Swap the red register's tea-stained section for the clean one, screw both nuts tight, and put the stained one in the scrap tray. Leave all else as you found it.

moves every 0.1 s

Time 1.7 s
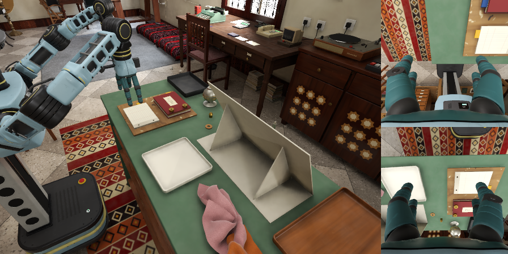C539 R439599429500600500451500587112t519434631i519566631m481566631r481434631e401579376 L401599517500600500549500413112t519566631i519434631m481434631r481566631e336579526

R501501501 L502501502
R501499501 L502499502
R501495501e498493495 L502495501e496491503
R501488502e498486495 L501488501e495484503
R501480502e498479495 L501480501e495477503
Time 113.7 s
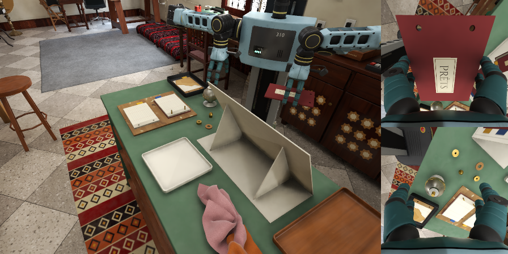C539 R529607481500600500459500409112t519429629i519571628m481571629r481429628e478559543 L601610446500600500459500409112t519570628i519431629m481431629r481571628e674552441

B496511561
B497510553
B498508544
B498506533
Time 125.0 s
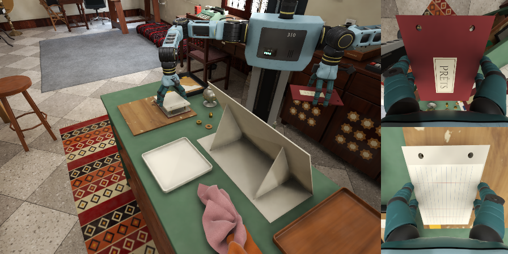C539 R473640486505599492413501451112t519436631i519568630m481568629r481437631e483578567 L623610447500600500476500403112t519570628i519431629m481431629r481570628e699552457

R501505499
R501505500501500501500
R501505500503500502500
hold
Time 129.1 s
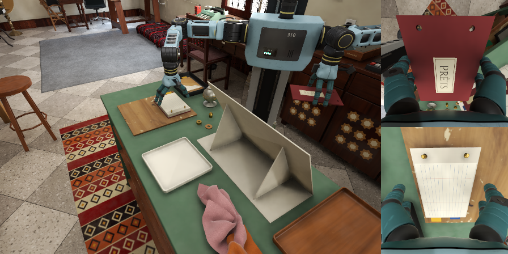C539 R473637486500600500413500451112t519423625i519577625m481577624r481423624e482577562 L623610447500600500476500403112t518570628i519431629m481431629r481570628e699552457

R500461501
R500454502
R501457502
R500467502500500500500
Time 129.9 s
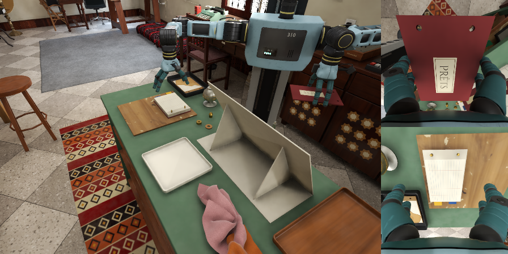C539 R473620486500600500413500451112t519423625i519577625m481577624r481423624e482576562 L623610447500600500476500403112t518570628i519431629m481431629r481570628e699552457

R501500501
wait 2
B500499494
B501497484
B502494472
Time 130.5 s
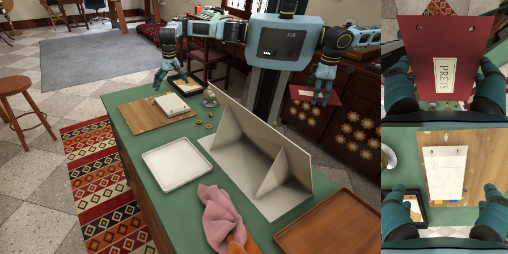C539 R472620489500600500412500453112t519423625i519577625m481577624r481423624e482576565 L621610447500600500474500404112t518570628i519431629m481431629r481570628e697552455

B502491462
B502489452
B502488443
B502487436
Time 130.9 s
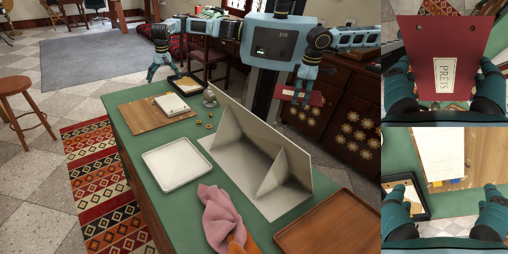C539 R460620510500600500406500465112t519423625i519577625m481577624r481423624e481576583 L602610447500600500460500408112t518570628i519431629m481431629r481570628e679552444

Lt500491503 B503485430
B503484425
B503483423
B503483422
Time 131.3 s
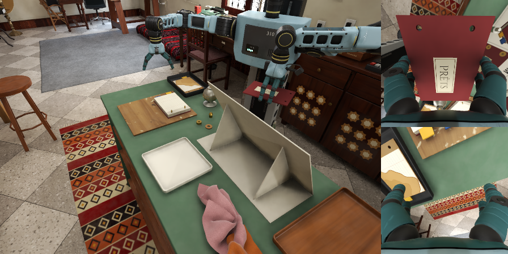C539 R450620544500600500401500487112t519423625i519577625m481577624r481423624e487576611 L574610452500600500441500419112t518570628i519431629m481431629r481570628e648552432

B503483423
B503484425
B503485430
B503486436
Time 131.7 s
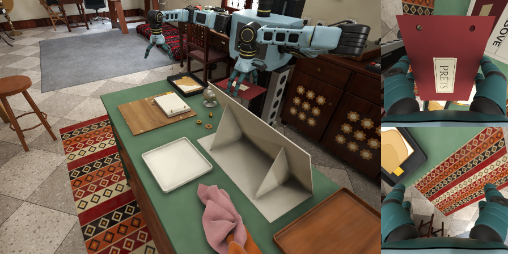C539 R447620582500600500400500510112t519423625i519577625m481577624r481423624e498576639 L547610463500600500424500435112t518570628i519431629m481431629r481570628e615552428

B503488444
B502490453
B502492463
B501494473
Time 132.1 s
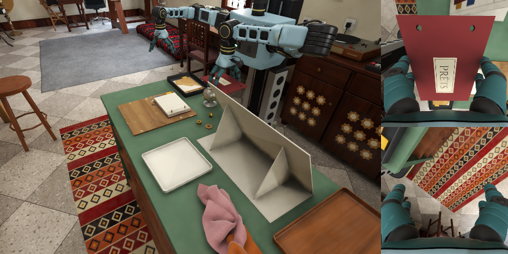C539 R450620606500600500403500524112t519423625i519577625m481577624r481423624e509576654 L532610474500600500416500446112t518570628i519431629m481431629r481570628e594552428

B501497484
hold
hold
hold
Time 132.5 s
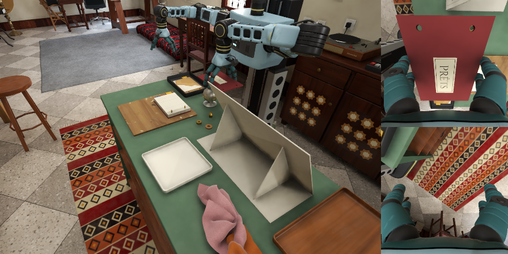C539 R451620610500600500404500527112t519423625i519577625m481577624r481423624e511576657 L529610476500600500414500449112t518570628i519431629m481431629r481570628e589553429

hold
hold
R502502477500512500500 L479501506
R502503453500524500500 L457502511
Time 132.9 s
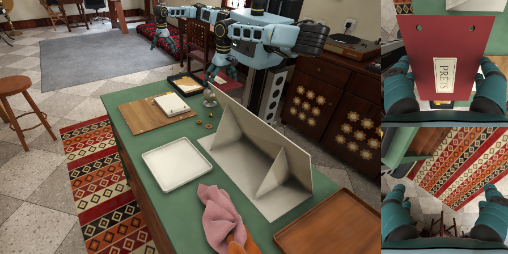C539 R451620609500600500404500530112t519423625i519577625m481577624r481423624e510576657 L528610476500600500414500449112t518570628i519431629m481431629r481570628e588552429

R502505435500534500500 L437503515499500500500
R500507428500538500500 L428503517
R501509426499539500500 L426502519
R503509425499539501500 L426503521499501501500
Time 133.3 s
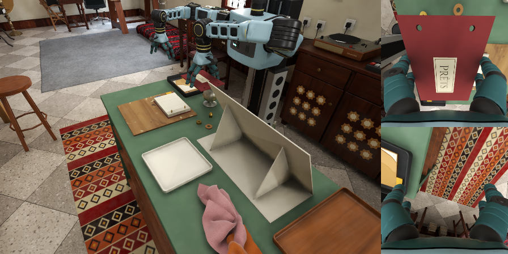C539 R450622587501600501423500563112t519423625i519577625m481577624r481423624e498573648 L506611481502600499414501449112t518570628i519431629m481431629r481570628e568550437

R503509425499540501500e461491455 L428510522
R503508425499540501500 L431519522499501501500
R503508425499540501500 L440536518
R504509424499539500500 L450552514498500501500
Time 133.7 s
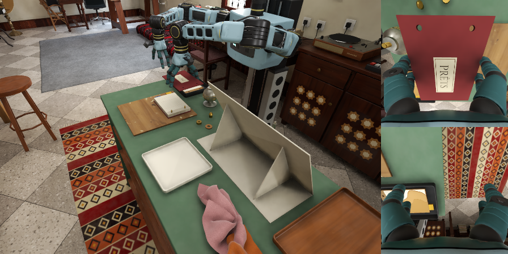C539 R450625564500600501457500590112t519423625i519577625m481577624r481423624e485571632 L484616488503600498414502450112t518570628i519431629m481431630r481570628e549554451

R504510424499539501500 L460564510
R503510424499540501500 L467568507
R503509424499540501500 L477555505499500502500
R504509426499538501500 L485539503
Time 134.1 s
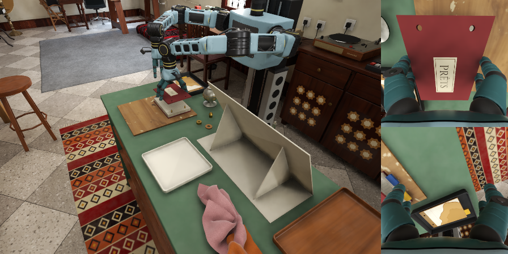C539 R450628540500600501499499600112t519423625i519577625m481577624r481423624e477571612 L472636490504600497414502449112t518570628i519431629m481431630r481570628e539566462

R503507440499530501500 L493522501499500502500
R503505458499521501500 L497512500
R501503475499513501500
R500502487
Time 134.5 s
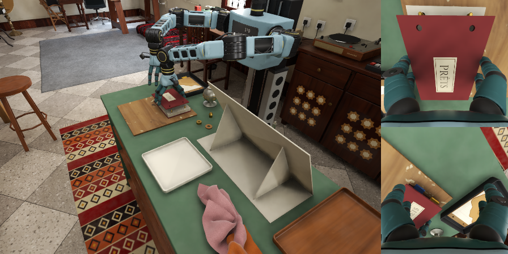C539 R451630525500600501527499596112t519423625i519577625m481577624r481423624e475571597 L470641490502600496414500449112t518570628i519431629m481431630r481570628e538570464

R500501494 Lt501491503i499516505m499514504r499487505
hold
hold
hold
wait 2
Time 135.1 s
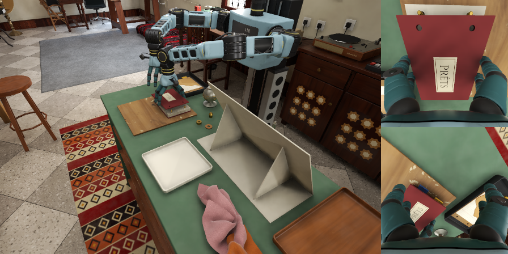C539 R450630523500600500529500596112t519423625i519577625m481577624r481423624e475572596 L470641491502600496414500449112t519570628i519432629m481432629r481571628e538570464

hold
L502500499
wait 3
L505500495
L507501492500501500500e504494494
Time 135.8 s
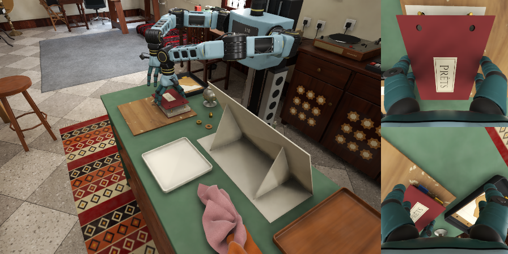C539 R450630523500600500529500596112t519423625i519577625m481577624r481423624e475572596 L470641490502600496414500449112t519570628i519432629m481432629r481571628e538570463

L509502489e505495491
L509502490
L507502493
L504502496
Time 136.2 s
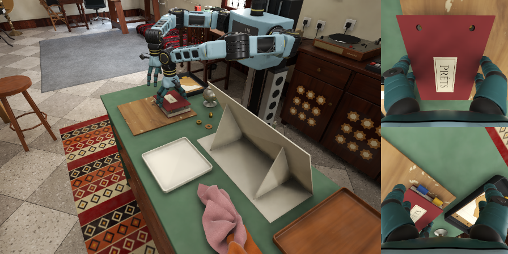C539 R451630523500600500529500596112t519423625i519577625m481577624r481423624e475572596 L472642487502600496413500450112t519570628i519432629m481432629r481571628e540568460

L503504499
L502505500
L502506500502500501500
L502506500503500502500
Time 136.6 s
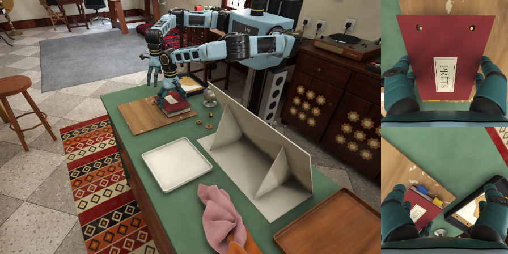C539 R450630523500600500529500596112t519423625i519577625m481577624r481423624e475572596 L473643487502600496413500450112t519570628i519432629m481432629r481571628e540569460

L502505499
L501503499502500501500
L501501500
L501500501
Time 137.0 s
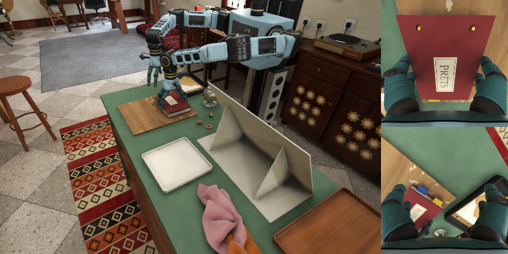C539 R451630523500600500529500596112t519423625i519577625m481577624r481423624e475572596 L473644487501600499413500450112t519570628i519432629m481432630r481571628e541569459

L502500501
L502500500
L502500499
hold
L501501499501500501500
L501502500502500501500
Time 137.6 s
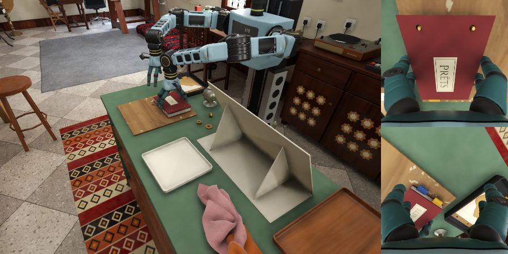C539 R450630523500600500529500596112t519423625i519577625m481577624r481423624e475572596 L473644487500600499413500450112t519570628i519432629m481432630r481571628e541569458

hold
L501502500t500490504
hold
hold
L500500500499500499500
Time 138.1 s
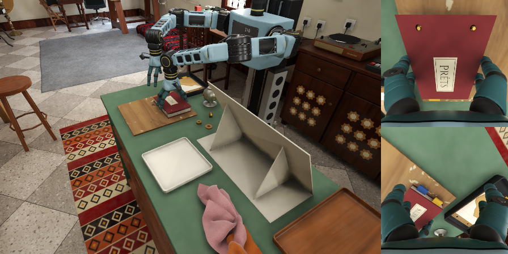C539 R451630523500600500529500596112t519423625i519577625m481577624r481423624e475572596 L473644487500600500413500450112t519571628i519432629m481432630r481571628e541570458

L500499500498500499500
hold
L500500500
L500500500500499500500
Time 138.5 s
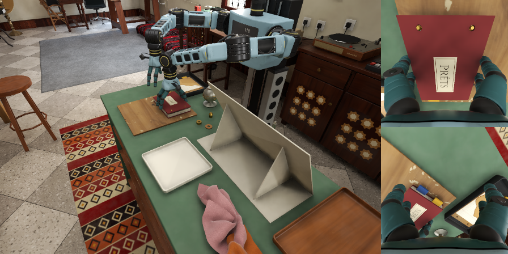C539 R450630523500600500529500596112t519423625i519577625m481577624r481423624e475572596 L472644487501600499413500450112t519570628i519432629m481432629r481570628e540569459

hold
hold
L502500500500500501500
hold
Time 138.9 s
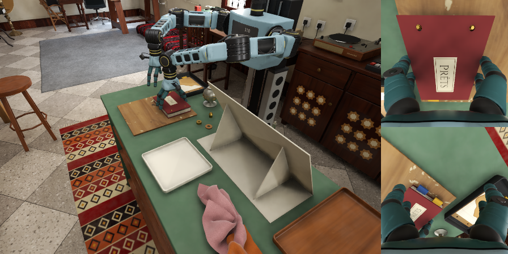C539 R450630523500600500529500596112t519423625i519577625m481577624r481423624e475572596 L472644487501600499414500449112t519570628i519432630m481432629r481570628e540570459

hold
hold
L501500499501500500500
L501501499
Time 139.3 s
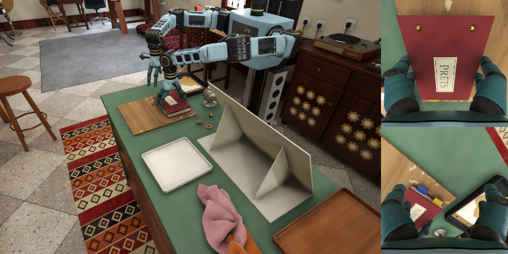C539 R450630523500600500529500596112t519423625i519577625m481577624r481423624e475572596 L472644487500600499414500450112t519570628i519432630m481432629r481570628e541569459

L501501500502500501500
L502501500
hold
hold
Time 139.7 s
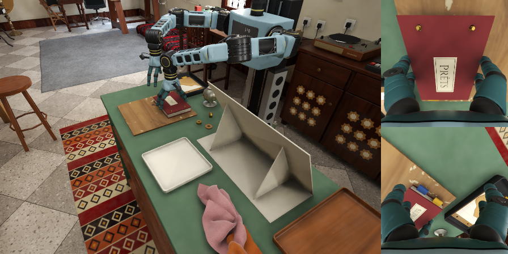C539 R450630523500600500529500596112t519423625i519577625m481577624r481423624e475572596 L472644487500600501414500450112t519570628i519432630m481432629r481570628e541570458

hold
L501501500t499492503i500511504m500510504r500490504
Lt500497501i500504501m500503501r500497501
Lt500501499i500499499m500499499r500501499
L501500500t500504498i500497498m500497498r500503498
Lt500504498i500497498m500497498r500504498
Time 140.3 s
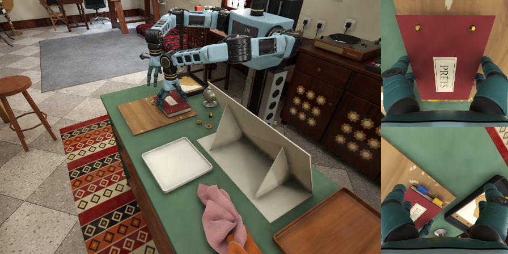C539 R450630523500600500529500596112t519423625i519577625m481577624r481423624e475572596 L472645487500600501414500450112t519572627i519430628m481430628r481572627e541570458

Lt500503498r500503498
Li500495497m500495497r500503498
Lt500502499
Li500496498m500496498r500502499
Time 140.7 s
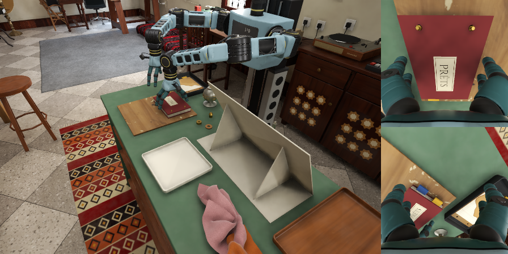C539 R450630523500600500529500596112t519423625i519577625m481577624r481423624e475572596 L472644487500600501414500450112t519576625i519425625m481425625r481576625e541570458

L502500500
R503500497499503499500t500507504i500492504m500495503r500505503 L502497500
R510500483497515493500t500513507i500486507m500489507r500511507 L502488500t500501500
R519501467493528486500t500513506i500487506m500489507e501504479 L503478499
R525502454490537482500t500512503i500489504m500489505r500511505 L510474492
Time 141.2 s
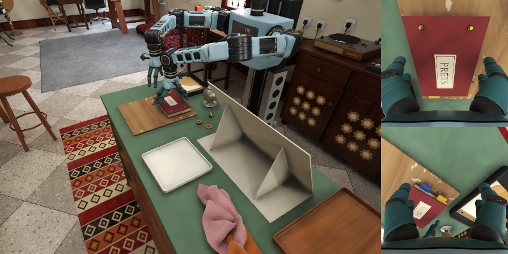C539 R453630519506600497541501591112t519433630i519567630m481570629r481431629e475572593 L472641487499600501414500450112t519577625i519423625m481423625r481577625e542568457

R527504447487541481500t500512501i500489502m500488502r500512502 L520474483500499500500t500493504i500506504m500506504r500495504
R528506447485540482500t500512500i500487501m500488501r500512501 L533482470500498500500t500486506i500512506m500512506r500489506
R528509451485536485500t500511500i500488500m500489500r500511500 L544490460t500486506i500512506m500513506r500488506
R524509461487528489500t500504500i500490500m500489500r500511500 L551499454500498499500t500489503i500512504m500512504r500487504
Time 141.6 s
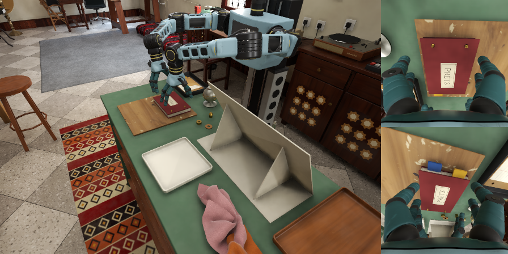C539 R461632503519595477576500565090t519448631i519554632m481556632r481444632e476576588 L480635479499600500414499448112t519566630i519432629m481432629r481569629e550563448

R518508471490519493500t500504500i500497500r500504500 L553505453500497499500t500487501i500510502m500509502r500490502
R511505482494511496500i500497500m500497500r500504500 L552516454t500487501i500513501m500513501r500486501
R507504490496506498500t500500499i500500499m500501500r500499500 L548525458500498498500t500488500i500512500m500512500r500488500
Rt500503500i500493500m500495500r500506500 L537527467t500489500i500511500m500511500r500489500
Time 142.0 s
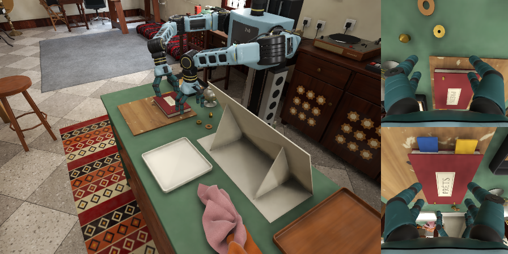C539 R466634495520592466586500552082t519451631i519550631m481550632r481449632e476579587 L496638464499600500416499446090t519551632i519445632m481445632r481555631e565563435

Rt500501500i500498500m500498500r500503500 L525523479500499499500t500489500i500510500m500510500r500489500
Rt500504500i500495500m500495500r500505500 L514516488t500489500i500511500m500511500r500489500
Rt500499500i500501500m500500499r500500499 L507509494t500489500i500511500m500511500r500489500e504500498
Rt500499500 Lt500489500i500511500m500511500r500489500
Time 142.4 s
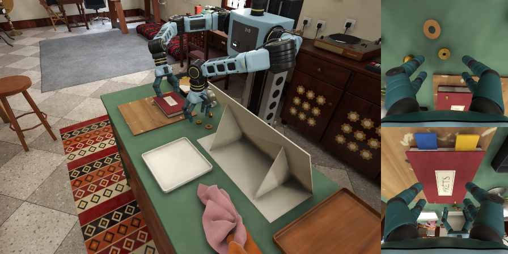C539 R466634494520591465586500551076t519453631i519546631m481547632r481453631e476579587 L502644458499600501416500446065t519538631i519457632m481457632r481543631e570565432

Lt500488500i500511500m500511500r500489500
Rm500501500 Lt500490500i500511500m500511500r500488500
Lt500494500i500512500m500512500r500488500
Lt500497499i500504499m500504499r500496499
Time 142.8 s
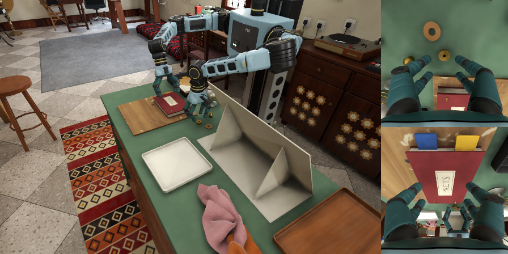C539 R466634494520591465586500551079t519452631i519547631m481548631r481452631e476579587 L503644458500600501416500445041t519526631i519469632m481469632r481530631e571564432

Lt500493498i500509498m500509498r500491498
Lt500498499i500503499m500503499r500497499
Lt500495499i500509498m500509498r500491498
Lt500501500i500502500m500502500r500499500
